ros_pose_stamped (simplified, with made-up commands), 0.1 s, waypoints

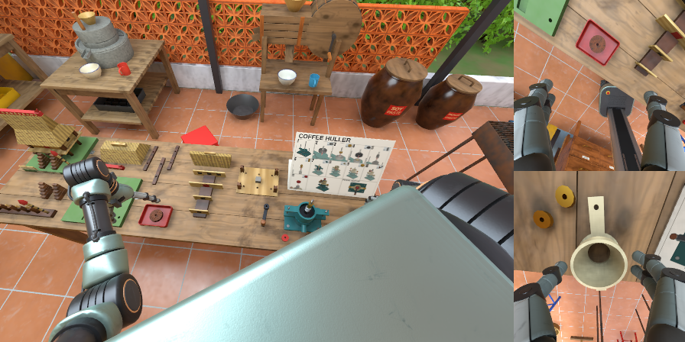R 176 -643 815, 0 0 -100, 93 -37 0, 94, tips 0 -56 146, 12 55 147, -12 55 147. L 545 236 1011, 0 0 -100, 0 -100 0, 126, tips 0 75 145, 12 -74 147, -12 -74 147. Base. Head -26 57. Camera 116 -32 1680, 48 -23 -84, -44 -90 0
right_pose: {position: {x: 0.1755, y: -0.6432, z: 0.8147}, orientation: {x: -0.826, y: -0.563, z: 0.000, w: 0.000}}
right_gripper: {position: 0.0938}
right_thumb: {thumb_x: 0.0000, thumb_y: -0.0563, thumb_z: 0.1457}
right_index: {index_x: 0.0115, index_y: 0.0546, index_z: 0.1466}
right_middle: {middle_x: -0.0115, middle_y: 0.0547, middle_z: 0.1468}
left_pose: {position: {x: 0.5449, y: 0.2362, z: 1.0114}, orientation: {x: -1.000, y: 0.000, z: 0.001, w: 0.001}}
left_gripper: {position: 0.1261}
left_thumb: {thumb_x: 0.0000, thumb_y: 0.0751, thumb_z: 0.1454}
left_index: {index_x: 0.0115, index_y: -0.0741, index_z: 0.1465}
left_middle: {middle_x: -0.0115, middle_y: -0.0741, middle_z: 0.1465}
base: {forward: 0.0000, left: 0.0000, turn_left: 0.000}
head: {pan: -0.452, tilt: 1.002}

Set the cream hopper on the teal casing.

right_pose: {position: {x: 0.1756, y: -0.6434, z: 0.8118}, orientation: {x: -0.826, y: -0.563, z: 0.001, w: -0.002}}
right_thumb: {thumb_x: 0.0000, thumb_y: -0.0565, thumb_z: 0.1454}
right_index: {index_x: 0.0115, index_y: 0.0547, index_z: 0.1464}
right_middle: {middle_x: -0.0115, middle_y: 0.0550, middle_z: 0.1467}
left_pose: {position: {x: 0.5452, y: 0.2368, z: 1.0110}, orientation: {x: -1.000, y: 0.000, z: 0.000, w: 0.000}}
base: {forward: 0.0001, left: 0.0003, turn_left: 0.000}
head: {pan: -0.442, tilt: 0.998}
